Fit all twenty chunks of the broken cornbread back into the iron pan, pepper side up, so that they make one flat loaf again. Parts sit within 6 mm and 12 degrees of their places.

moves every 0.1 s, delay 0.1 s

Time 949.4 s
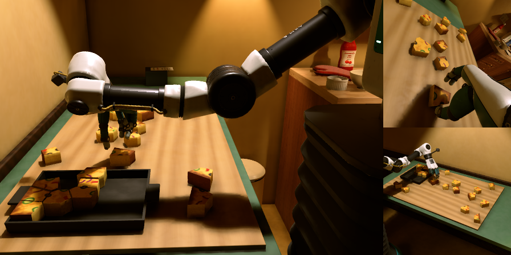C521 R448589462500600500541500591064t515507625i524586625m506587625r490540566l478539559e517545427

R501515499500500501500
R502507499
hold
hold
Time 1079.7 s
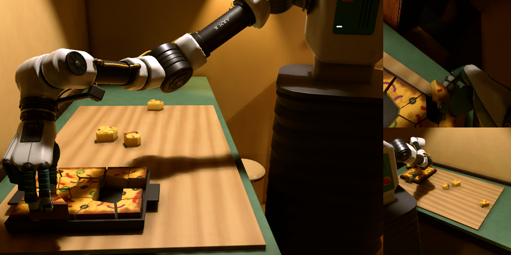C521 R434585386500600500509500400033t515522625i523570625m506570625r490543556l478542551e484541468

R500499504
R498499508501501500500
R497499511502502499500
R497499512502502499500
R497500512
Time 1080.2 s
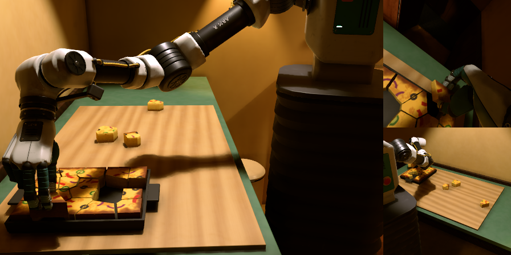C521 R432585389501600502507502400033t515522625i523570625m506570625r490543556l478542551e483540470

R497500509501501500500
R499499506
R500500504500501500500
R501502502
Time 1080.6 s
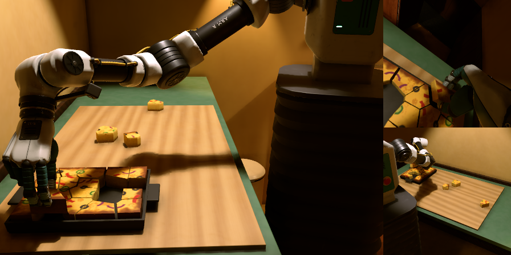C521 R431586392501600503506503400033t515522625i523570625m506570625r490543556l478542551e482540472

R501504501
R501505503
R501506504
R501506504
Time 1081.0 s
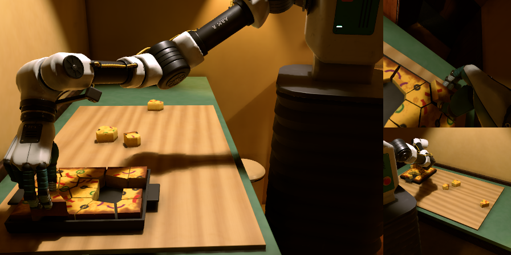C521 R430588393501600503505503400033t515522625i523570625m506570625r490543556l478542551e482541473

R501506501
R502505500
R502503500
R502502501
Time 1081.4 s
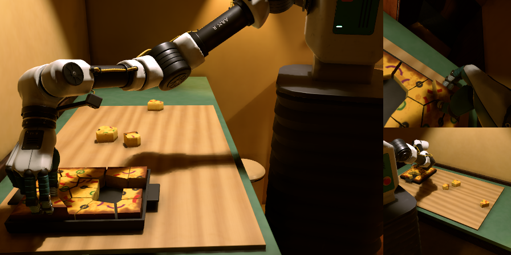C521 R430591394501600503505503400033t515522625i523570625m506570625r490543556l478542551e483541473

R501501501
hold
hold
R502498500
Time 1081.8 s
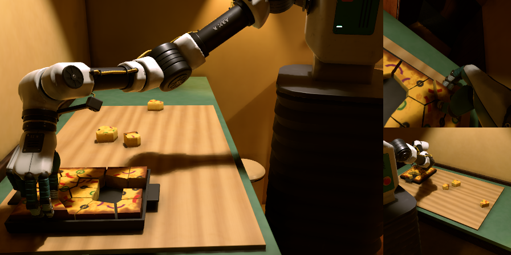C521 R430593394501600503505503400033t516522625i523570625m506569625r490543556l478542551e483542472

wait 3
Rt500505499i500498500m500498499
Rt499500500i500499500m500499500
Rt500498500i500502500m500502500
Rt500496500i500504500m500504500
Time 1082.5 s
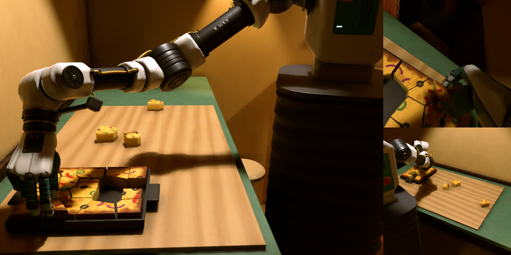C521 R430593394501600503505503400035t515521625i523570625m506570625r490543556l478542551e483542472

Rt500495500i500507500m500507500r500499502l500499501
Ri500505500r501496503l501497503
Rt500498500m500503500r500499505l501498505
Rr500499504
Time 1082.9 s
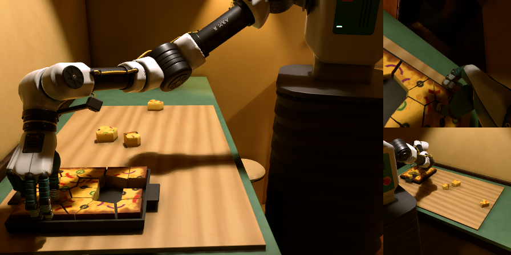C521 R430593394501600503505503400046t515516625i523577625m506577625r490541558l478540553e483542472

R502492501t500501500r500501505l500500502
R504481501499499501500r500499505l500500502
R512477502498493501500
R524481503498485501500r500500502
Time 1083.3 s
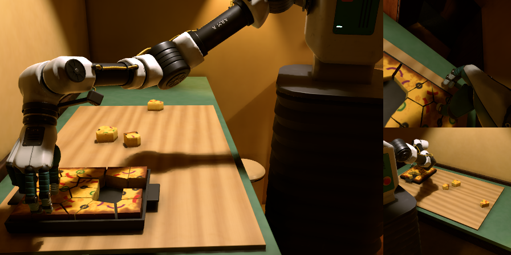C521 R431588394501600502507502400045t515517625i523577625m506577625r490540564l478539557e482541474

R535488502499478500500r500500501l500500502
R543494502500473500500
R547498502500471499500
R548498502500469499500l501500501
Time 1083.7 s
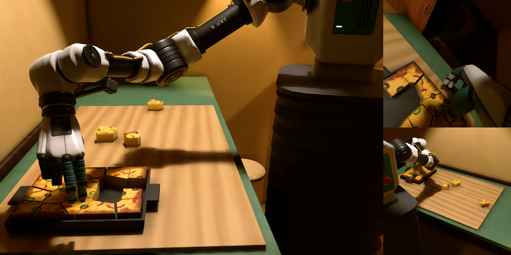C521 R449584395499600500545501411045t515517625i523577625m506577625r490540566l478539559e481540480

R548499503500469499500
R547499502500470499500
R540499502500475499500
R529498501500482499500
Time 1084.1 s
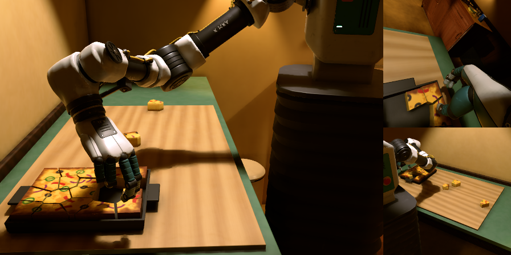C521 R466584396500600500575500434045t515517625i523577625m506577625r490540566l479539559e484543478

R518498501500489499500
hold
R503499500500499500500
hold
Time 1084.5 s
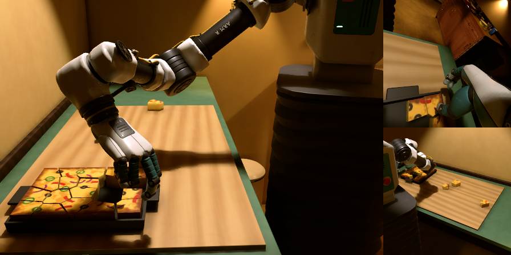C521 R471584396500600500583500445045t515517625i523577625m506577625r490540566l479539559e486546476

hold
hold
B499500499
B492498491
R501498501 B478496477
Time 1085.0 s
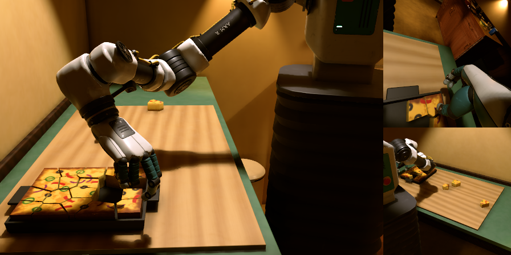C521 R471585397500600500583500444045t515517625i523577625m506577625r490540566l479539559e486546478

B465494463
B457493455
B455492454
B461493459
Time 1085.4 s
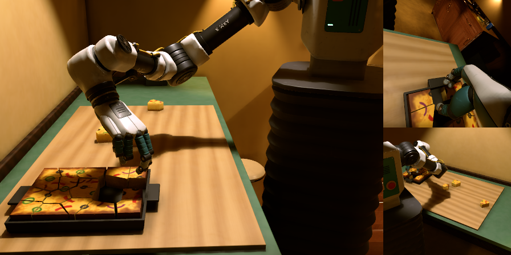C521 R464584433500600500575500434045t515517625i523577625m506577625r490540566l479539559e489545511

B473495471
B488498486
B493497491
B487492484
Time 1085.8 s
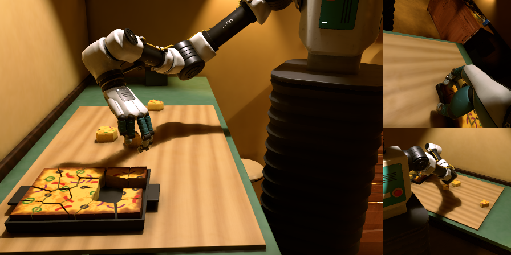C521 R463584447500600500571500429045t515517625i523577625m506577625r490540566l479539559e493547522

B477487473
B470484464
B466482459
B466482461
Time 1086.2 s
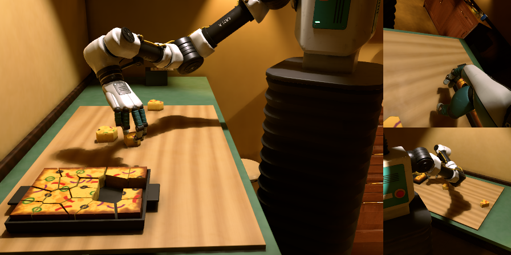C521 R457584475500600500564500423045t515517625i523577625m506577625r490540566l479539559e494545549

B471485467
B480490477
B491495488
hold
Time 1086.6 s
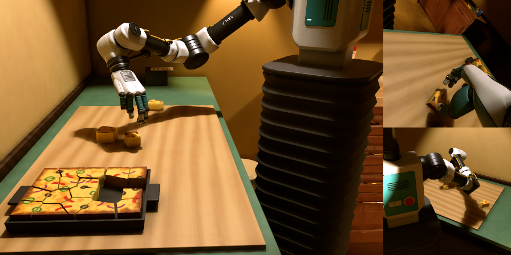C521 R457584496500600499558500418045t515517625i523577625m506577625r490540566l479539559e498546563

hold
hold
hold
hold
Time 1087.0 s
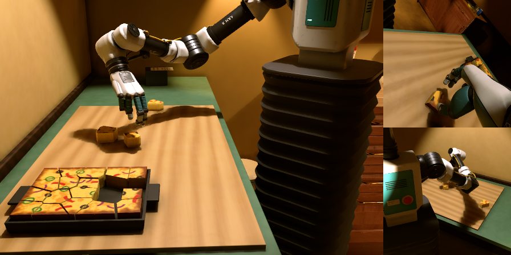C521 R456584494500600500558500418045t515517625i523577625m506577625r490540566l479539559e498546565

hold
hold
hold
hold
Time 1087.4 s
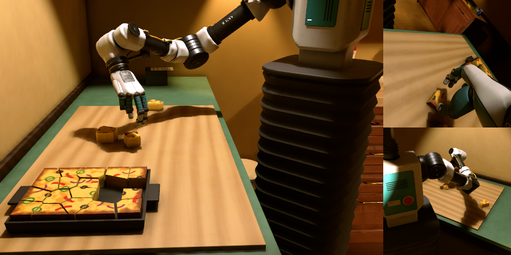C521 R456584495500600500558500418045t515517625i523577625m506577625r490540566l479539559e498546565

hold
R498503496t500492499i500508500m500508500
R495508492
R496517493t500493500m500507500
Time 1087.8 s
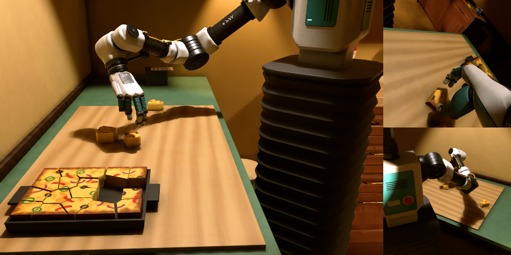C521 R455586494500600500558500418052t515513624i523581625m506580625r490540566l479539559e498547563

R499524497
R501523500
R501516501
R501507501
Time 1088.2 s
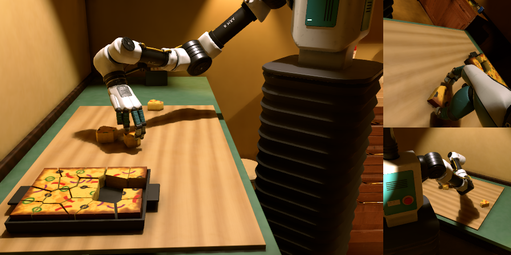C521 R454595493501600500558500418061t515508625i523585625m506585625r490540566l479539559e500550558

hold
hold
hold
Rt500505500i500495500m500495500
hold
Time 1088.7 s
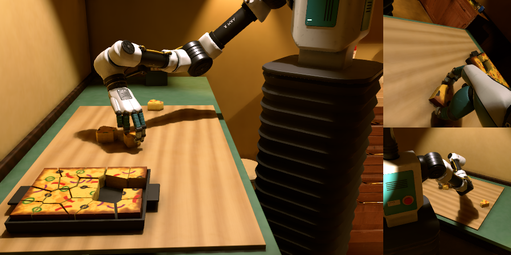C521 R454596493500600500558500418060t515509625i523584625m506584625r490540566l479539559e501551557

Ri500495500m500495500
Rt500504500i500495500m500495500
Rt500504500i500495500m500495500
Ri500495500m500495500
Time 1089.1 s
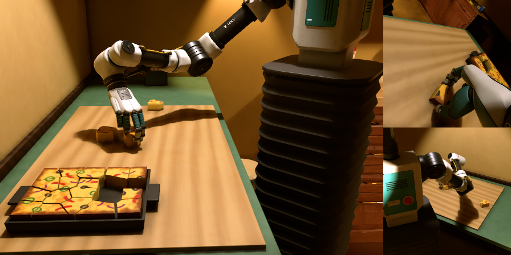C521 R454596493500600500558500418049t515514625i523578625m506578625r490540566l479539559e501551557

Rt500504500i500495500m500495500
Rt500499500i500501500m500495500
Ri500501500m500495500
Rt500504499i500498499m500499499
Rt500511499i500495500m500498499r500500498l500500498
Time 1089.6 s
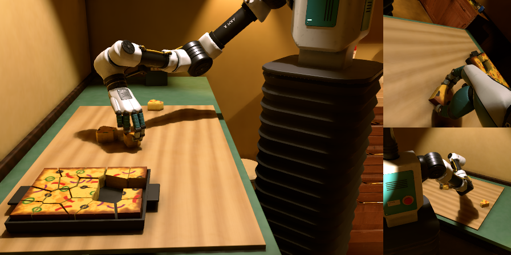C521 R454596493500600500558500418046t515513625i524576625m506572626r490540566l479539559e501551557

Rt500512499r500500497
R502494500i500495500m500496499l501500497
R502485500t501509499r500500497
R502476498500501501500i499494499m500495499r500500497l501501498
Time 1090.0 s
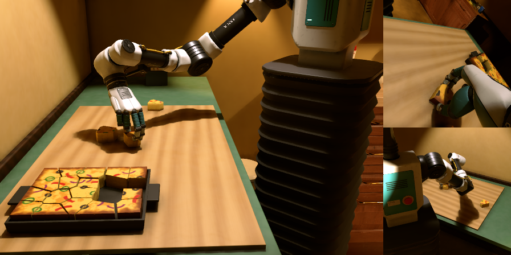C521 R454594493500600500558500418043t515516625i524575626m507574625r490540563l479539556e500550558

R502469494500504501500l500500498
R504473486500510500500r500500497l500500498
R505483474500519500500l500500498
R507494464500526500500
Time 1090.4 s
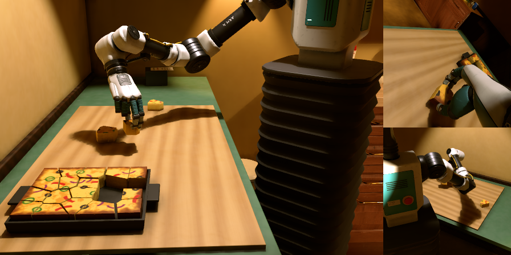C521 R455585489499600500549500413043t515516625i524575626m507573625r490540560l479539554e499549560

R507498459500530500500r500501497l500501498
R507499458499532500500
R507498457499532501500
R507498458500532501500
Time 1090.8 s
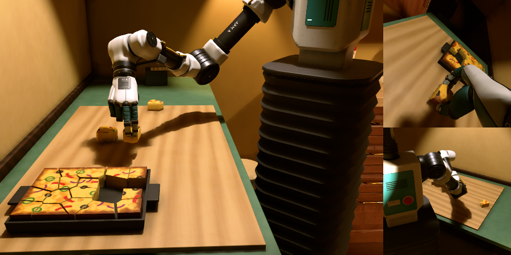C521 R457584469500600500501500400043t515516625i524575626m507573625r491541557l479540552e509559546

R508498458500532501500r499501499l500501499
R508499458500532501500
R507499458500532501500
R507499458500532501500r500502499
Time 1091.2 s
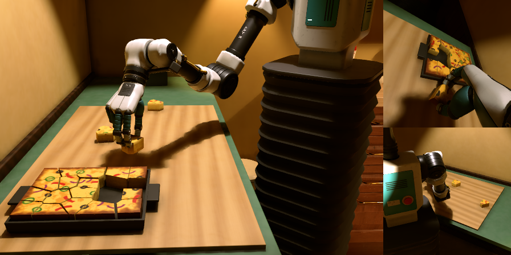C521 R460584451500600499455500411043t515516625i524575626m507573625r490542556l478541551e524564524

R508499459501532501500
R508499458501531501500
R508499457500532501500
R508499458500531501500
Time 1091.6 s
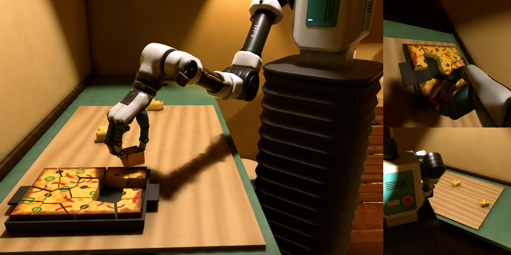C521 R462584436500600500424500436043t515516625i524575626m507573625r490543556l478541551e533561508

R508498459500531501500
R507498466501526501500
R506498475501519501500
R504498486500511501500
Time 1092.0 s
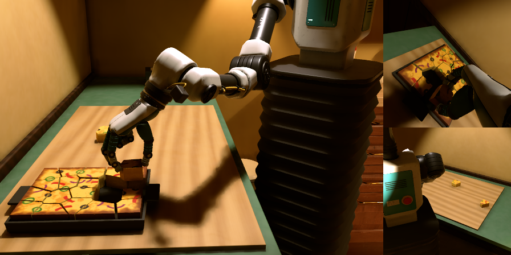C521 R465584420500600500404500472043t515516625i524575626m507573625r490543556l478541551e538549491

R502498495
hold
hold
R503500502499501500500
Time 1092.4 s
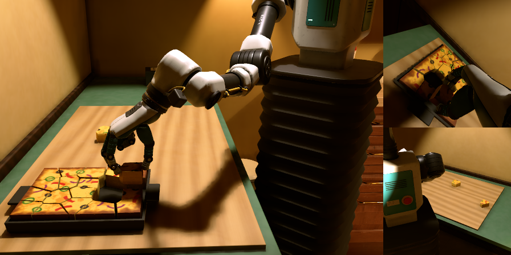C521 R465584418499600500402499478043t515516625i524575626m507573625r490543556l478541551e538545487

R503502504499502500500
R503503505499502500500
R503503504499502500500
R502504503
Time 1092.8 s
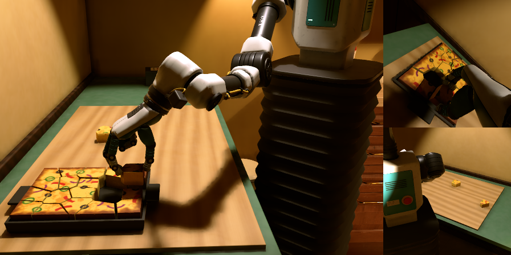C521 R466586419499600498402499480043t515516625i524575626m507573625r490543556l478541551e538546488

R502504501
R501506500
R501507500
R501506500
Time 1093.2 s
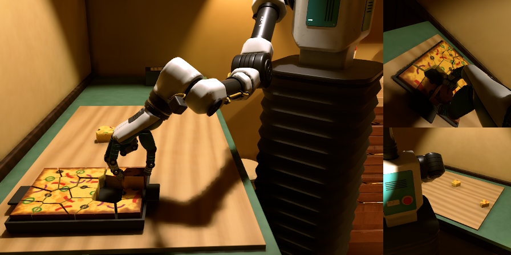C521 R466589419500600498402499481043t515516625i524575626m507573625r490543556l478541551e539547489

R502506500
R502506500
R502507501
R502506501
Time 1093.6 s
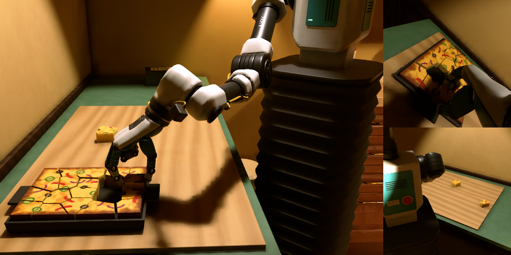C521 R466593419500600498402499481043t515516625i524575626m507573625r490543556l478541551e539548490

R502504501
R501502500
R502502500
hold
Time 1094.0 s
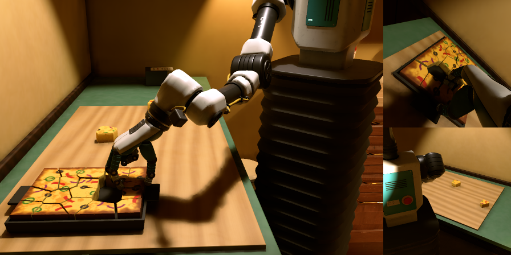C521 R466595419499600498402499481043t515516625i524575626m507573625r490543556l478541551e539548490

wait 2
Rt501504500i500497500m500498500
Rt500499500i500499500m500499500
Rt500498500i500502500m500502500
Rt500496500i500504500m500504500
Rt500490500i500511500m500512500r500499502l500499501
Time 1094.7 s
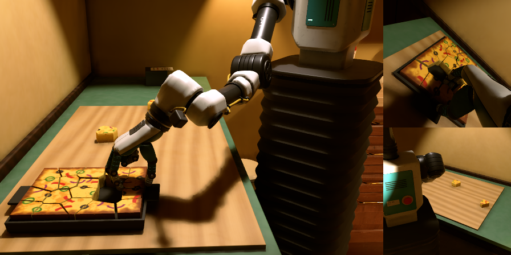C521 R466595419499600498402499481046t515515625i524576626m506575626r490543556l478541551e539548490

Rt500492499i500512499m500514499r500496503l501497503
Rt500495499i500507499m500509499r500499505l501498505
Rt500499500m500502500r500499504
R500492501i500499500r500500507l500500503
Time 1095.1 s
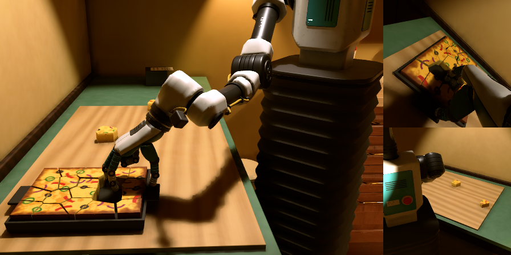C521 R466595419500600498402499481066t515507624i524587625m507588625r490541560l479539555e539548490

R501482501t500501500r500499505l500501503
R499474506501496500500t500501500l500500503
R495473516502490500500r500500502
R488481531501483500500
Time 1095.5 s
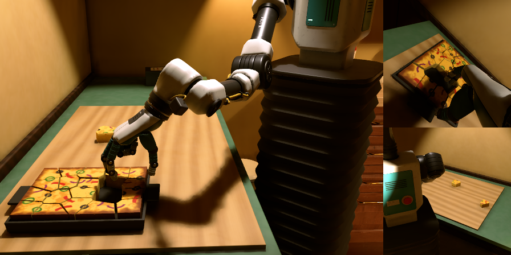C521 R466588421500600499403499477064t515507624i524586625m506586626r490540565l478539558e539548490

R481490546500475500500l500500501
R478497555500470500500
R477498558501468500500
R476498558501466500500
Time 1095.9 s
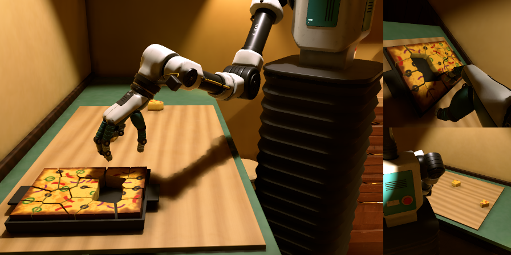C521 R456585444500600500421500438064t515508624i524586625m506586626r490540566l478539559e530561511

R477498556500466500500
R478498557500467500500
R478498558500467499500
R477497558500467499500
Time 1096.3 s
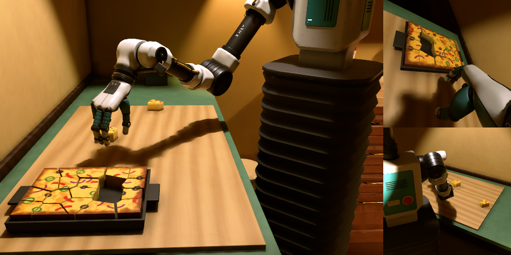C521 R447585465499600500455500411064t515508624i524586625m506586626r490540566l478539559e516562533

R476497559500468499500
R476498558500468499500
R476498557500468499500
R479498550499473499500
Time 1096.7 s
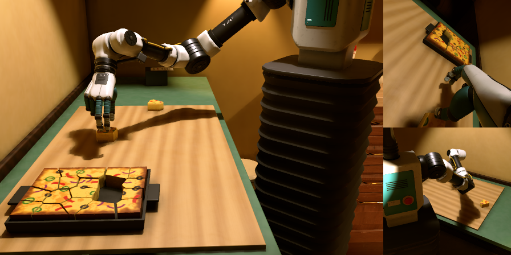C521 R437585489499600501502501400064t515508624i524586625m506586626r490540566l478539559e499549558

R485498537499480500500
R492498521500488500500
hold
R501498501
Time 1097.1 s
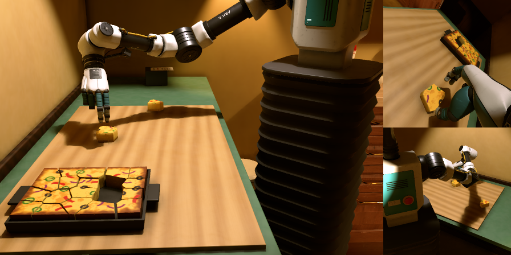C521 R430584503500600499527499404064t515508624i524586625m506586626r490540566l478539559e492540561

hold
R501498501500500500500
hold
hold
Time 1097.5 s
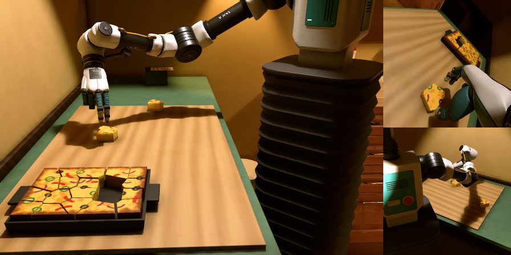C521 R430585503500600500528500404064t515508624i524586625m506586626r490540566l478539559e492539560

R501503500t500491500i500509500m500509500
R501508500501500500500
R501517500t500492500
R501524500
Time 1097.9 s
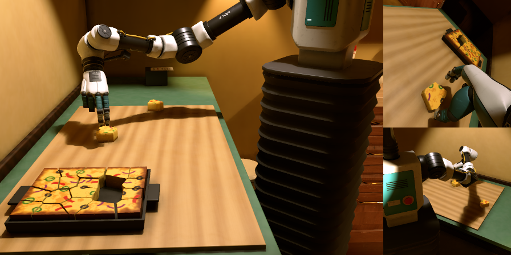C521 R430589503500600500528500404081t515499624i524595625m507595626r490540566l478539559e493540558

R502522500
R502515500
R502506500
R502501500
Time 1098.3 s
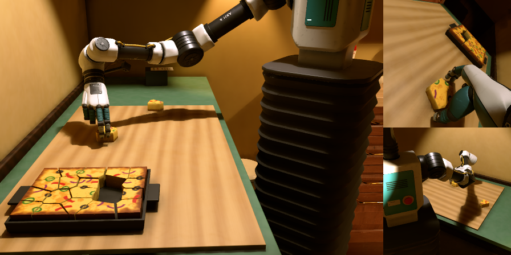C521 R430597503500600500528500404082t515498624i524595625m507595626r490540566l478539559e494542555

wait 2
Rt500505500i500494500m500495500
hold
Rt500505500i500494500
Rt500505500i500494500m500495500
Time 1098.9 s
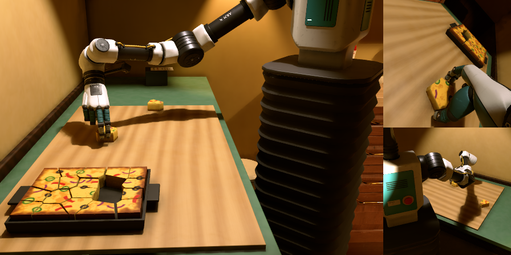C521 R430597503500600500528500404073t515502624i524590625m506591626r490540566l478539559e494542555

Rt500505500i500494500m500495500
Ri500494500m500495500
Rt500499500i500499500m500495500
Rt500499500m500495500
